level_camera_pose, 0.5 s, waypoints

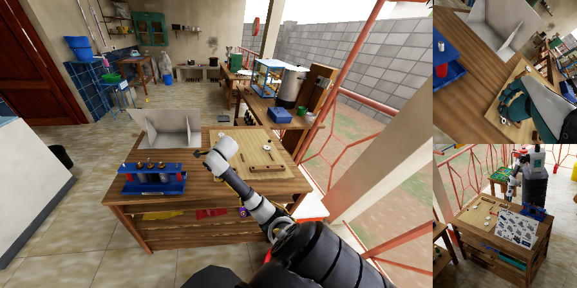R 5 522 495, 0 100 0, -25 0 97, 7, tips 15 36 124, 23 57 125, 7 58 125, -10 40 66, -21 39 60. Base. Head -40 36. Camera 1432, 2 62 79, 100 -3 0
R501631374500600500475500597007t500500500i500500500m500500500r500500500l500500500 B500500500 E500500

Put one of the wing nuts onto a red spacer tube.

R521641376500600500495500600006
